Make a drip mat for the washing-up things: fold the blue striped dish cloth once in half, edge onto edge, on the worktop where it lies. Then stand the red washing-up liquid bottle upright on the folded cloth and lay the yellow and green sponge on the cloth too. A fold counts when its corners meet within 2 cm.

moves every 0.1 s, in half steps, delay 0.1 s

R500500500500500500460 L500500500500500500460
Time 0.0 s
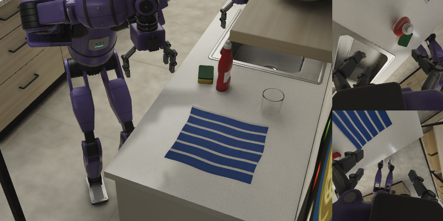C541 R488697528500600500406500465128e406651536 L575703617500600500407500464128e556674692

R507516493500506500460 L487496484500506500460
R517542480500518500460 L469492457500516500460e524518457
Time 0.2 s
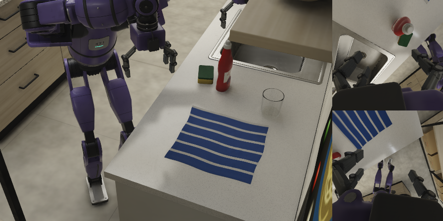C541 R489698528500600500406500466126e406651535 L573703616500600500406500466128e556674691

R526566466500528500460 L454488432500524500500e533520430
R533578459500532500460 L443482418500530500460
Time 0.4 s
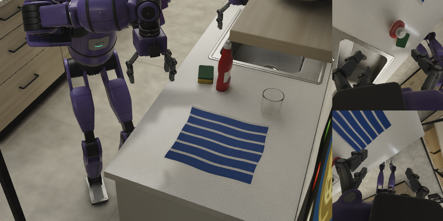C541 R491705524500600500403500476094e409654534 L568701609500600500403500474115e560677684

R535584458500536500460 L438482412500532500460
R535586460500538500460 L436486413500532502460
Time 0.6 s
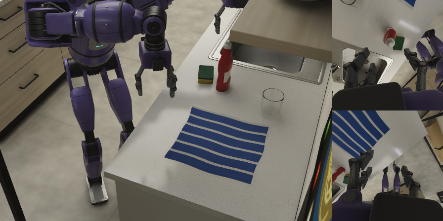C541 R495714519500600501400500490081e413659533 L561699599501600500401500487088e563676674

R535586460500536498460 L436496413500532502460
R535586458498536498474e538540495 L438512412500532500460
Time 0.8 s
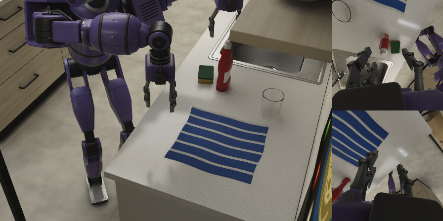C541 R499724515500600501400500504044e417664532 L554698589500600500400500499073e564674664

R535584458498536498500e540540498 L441532418500530500465
R535582460498536498500e545546499 L445552427498528500500e497492444
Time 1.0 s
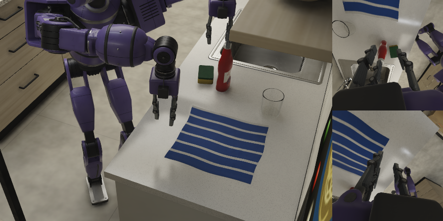C541 R503733510500600500402500518038e422669531 L547702580500600501401500511038e564674655

R532576465500532498500e541546500 L453570436498524500500e496492460
R527564470500528498500 L461582447498520500500
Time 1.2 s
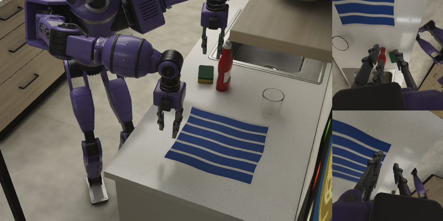C541 R507742506500600501405499530038e427674532 L542709572501600501402500521038e563673649

R518540478498518498500 L467594456498516502500
R508516490 L472598463498514502500
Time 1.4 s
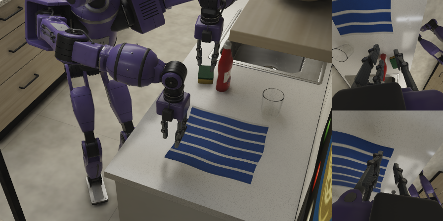C541 R509747504500600501407500538038e430677532 L538719567500600501404500527038e563673646

R502500500498502500500 L477600468498512500500
L478600470498512500500
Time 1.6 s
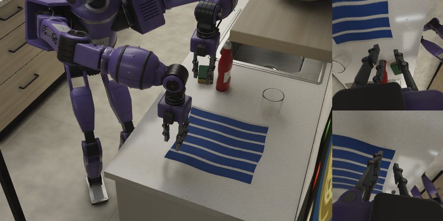C541 R509747504500600500408500538038e430678532 L536728564500600501405500531038e563674644

R500500500 L480590473498510500500e497504472
L485574476498508500500e495500474
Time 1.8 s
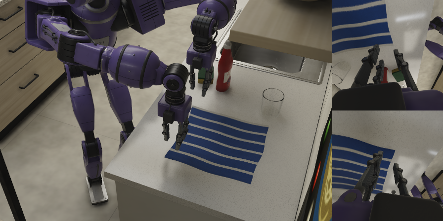C541 R509747504500600500408500539038e430677532 L533741560500600501407500536038e562675638

L491546485
L497522495498502500500
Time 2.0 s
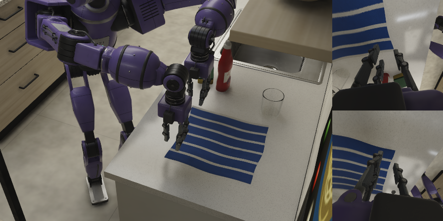C541 R509747504500600500408500539038e430677532 L532746558500600501407500538038e562675637

L500508498
hold
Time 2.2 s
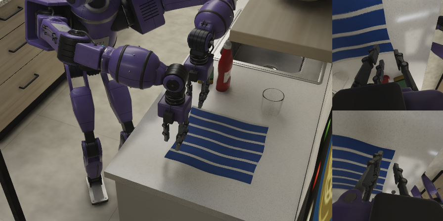C541 R509747504500600500408500539038e430677532 L531747558500600500408500538038e562675636

hold
R500504500 L500504500
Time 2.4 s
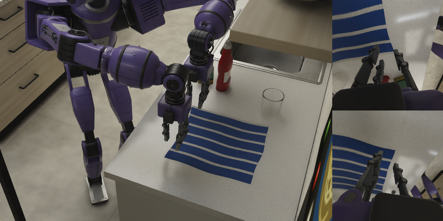C541 R509747504500600500408500539038e430677532 L531747558500600500408500538038e562676636

R502526500 L502526500e497494496
R504550499500498500500 L504550499
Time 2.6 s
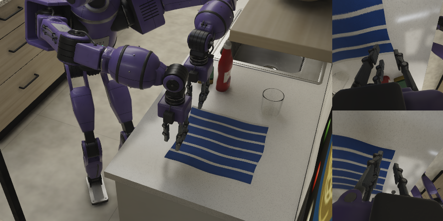C541 R509749504500600500408500539038e430679532 L531750558500600500408500538038e562675635

R504560497 L504556497
R504554497 L504554497
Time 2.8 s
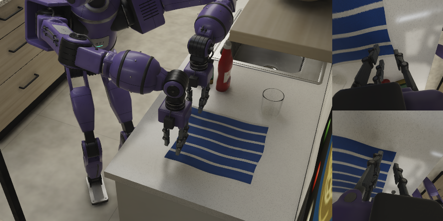C541 R509756503500600500407500538038e431682531 L532756557500600500408500538038e562676634

R502542500 L502542500
R500530502 L500530502500498500500e496496491
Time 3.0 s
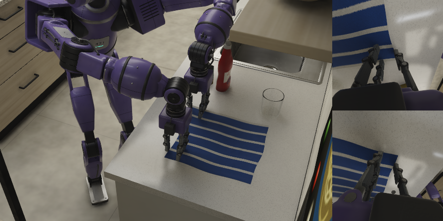C541 R510761503500600500407500538038e432685531 L532761557500600500408500538038e562677633

R498522502 L498520502
hold
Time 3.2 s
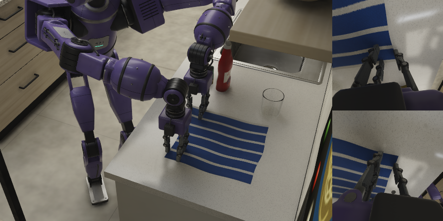C541 R510761503501600499407501538038e431685531 L532761557501600500407501538038e561675632

L502520502
hold
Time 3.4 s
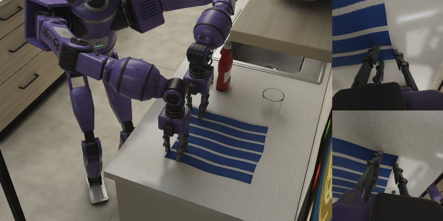C541 R510761503501600499407501538038e431685531 L532761557501600500407501538038e561675632

R500520500502500502490 L502520502501500504490
R500516500502500502490 L502514502501500504490
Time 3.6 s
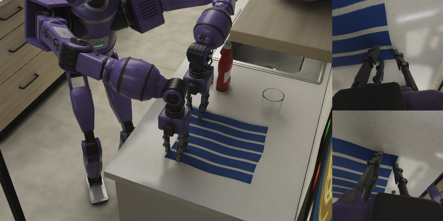C541 R510761503501600499408502538038e431685531 L532761557501600499407501538038e561675632

R500510500501500504490 L502510502500500502490
L500510500500500502490
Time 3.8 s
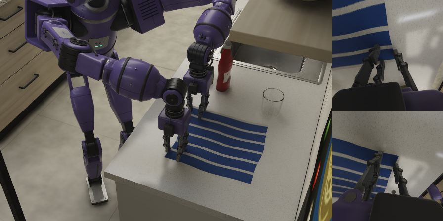C541 R510761503501600499407501538029e431685531 L532761557501600500408501538029e561675633

R500508500502500502490 L500508500500500502490
R498508500502500502490 L500508500500500502490
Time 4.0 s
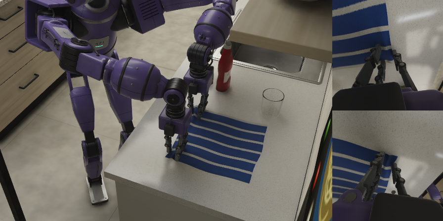C541 R510761503501600500407501538028e431685531 L532761557501600500408501538029e561675633

R498508500500500502490 L500508500500498502490
hold
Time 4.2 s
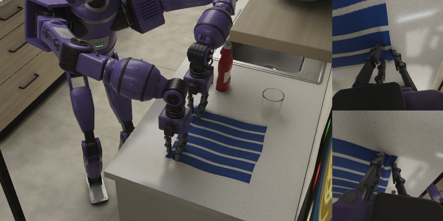C541 R510761503500600499407501538028e431685531 L532761557501600500407501538020e561675633

L500508500500500502490
R500508498502500500490 L500508500500500502491
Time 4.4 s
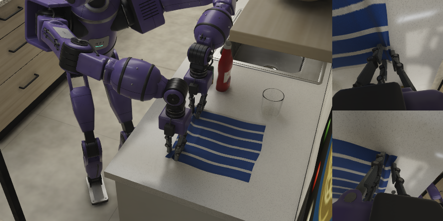C541 R510761504500600500407500538019e431685531 L532761557500600500407500538019e561675633

R500508498500500500491 L500508500500500500491
R500508498500500502491 L500508500500500500491
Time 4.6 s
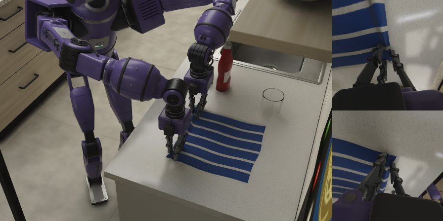C541 R510761504501600500407501538018e431685531 L532761557501600500407501538019e561675633

R500508498500500502491
R500506500500500500494
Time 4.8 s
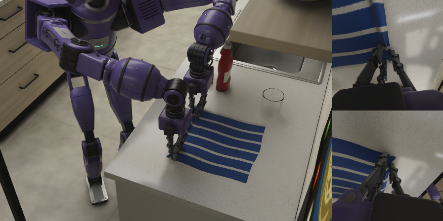C541 R510761503500600500407500538008e431685531 L532761557500600500407501538014e561675633

R500506500 L500508500500500502493
R500504498502500500495 L500506500500500502495
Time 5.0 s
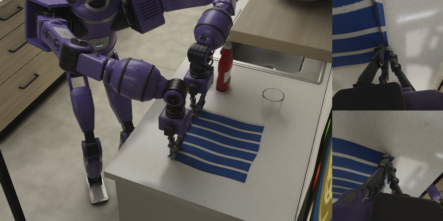C541 R510761504500600499407501538003e431685531 L532761557500600500407500538009e561675633

L500506500500500500495
L500506500500500500495
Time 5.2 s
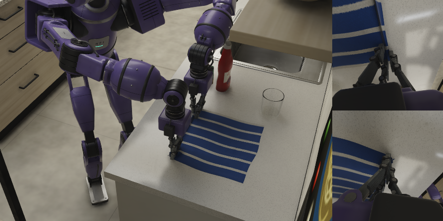C541 R510762504500600500407500538000e431685531 L532761557500600500407500538009e561675632

hold
hold
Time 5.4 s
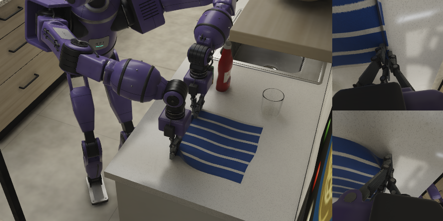C541 R510762504500600501407500538000e431685531 L532761557500600500407500538001e561675632

hold
hold
R498484498498500498500 L498486502500500498500
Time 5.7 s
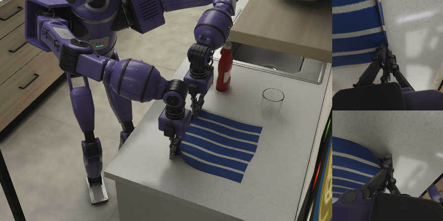C541 R510762504500600500407500538000e431685531 L532761557500600500407500538001e561675633

R496464501497500496500 L497468505499500496500
R495448503497500495500 L495450503497500495500
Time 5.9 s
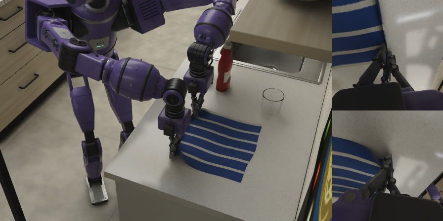C541 R509759503501600499407501538000e430685530 L532759557501600499407501538000e561675633

R495440503496500493500 L493438504496500491500
R496432503496500489500 L493432504498500488500
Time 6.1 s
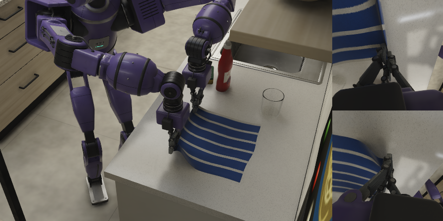C541 R509751504505600498408505538000e426679530 L531751558505600497408506538000e561672635

R494432501496500489500 L495432503498500488500
R496440501496500489500e465460501 L496440501496500489500
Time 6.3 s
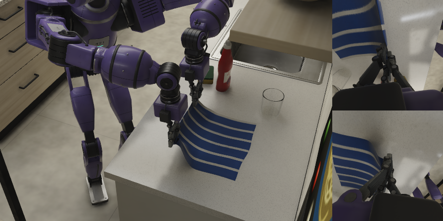C541 R508744504510599496408510538000e422674529 L530744558509599496408510538000e560670636

R496452501498500490500 L498452500496500491500
R498472502499500494500 L498472500499500494500
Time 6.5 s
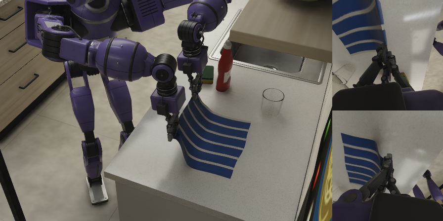C541 R508739504513599494408514537000e420672529 L530739558513599494408514538000e560669637

R500488500 L500490500
hold
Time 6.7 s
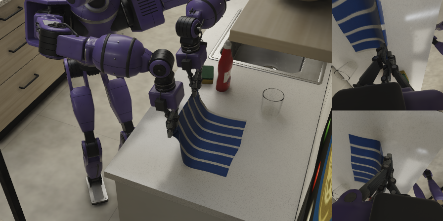C541 R508736504515599494409516537000e417670529 L530737558514599494409515537000e560668637

hold
hold
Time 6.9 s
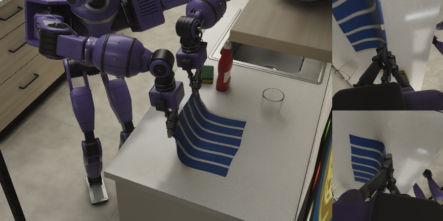C541 R508736504514599494409516537000e418670530 L530737558514599494409515537000e560668637

L498500500
hold
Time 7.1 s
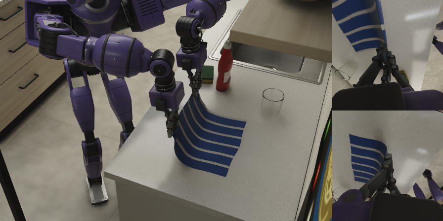C541 R508736504514599494409516537000e418670530 L530737558514599494409515537000e560668637

hold
R498470500497500495500 L500468500497500495500
R496438501495500487500 L498436500495500487500e496490501
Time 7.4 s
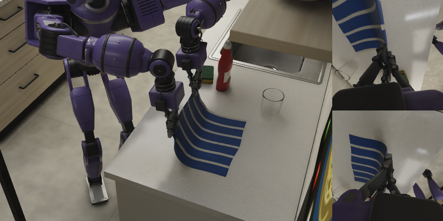C541 R508736504515599494409516537000e416669530 L530736558515599494409516537000e559668637

R495412503495500483500 L493414504495500483500
R495406503492500481500 L493408504492500481500
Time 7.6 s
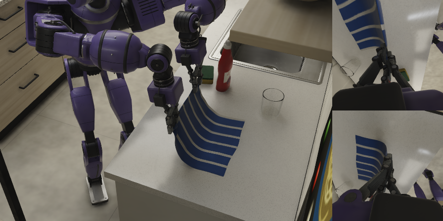C541 R507727504521597492410522537000e411665530 L529727558520598492410522537000e559666637

R496402501492500481500 L496402501492500479500
R495400503492500481500e455460511 L496400503494498479500
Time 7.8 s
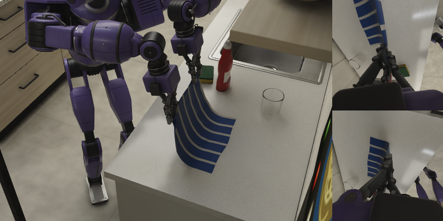C541 R507716505528595488412530536000e406660531 L529716559527595488412530536000e557663637

R495398503492500479500e458460512 L494398501494498479500
R498402500492500479500e466466513 L498404500492500481500
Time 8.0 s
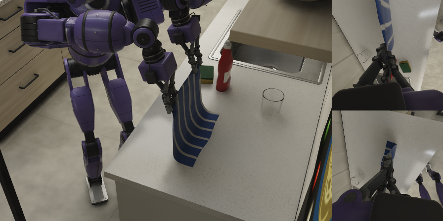C541 R506705505535593485414538535000e401656532 L528705559535593486414538535000e555659636

R519432492495500483500 L519432492493500483500
R546466483495500487500 L545468481495500485500
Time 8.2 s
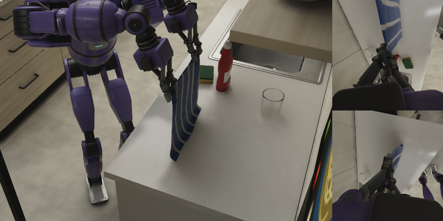C541 R506695505542589482418546534000e400653533 L528695559541589482417545534000e553656635

R568516472496498493500 L568516472498500490500
R575552469 L575550469e520530508
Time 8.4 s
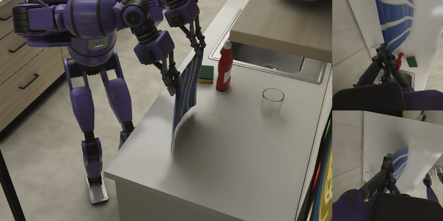C541 R512692503546587481420550533000e405655533 L534693557546587481419549533000e554657636

R573570469 L574568471e522536508
R568574472 L566574473
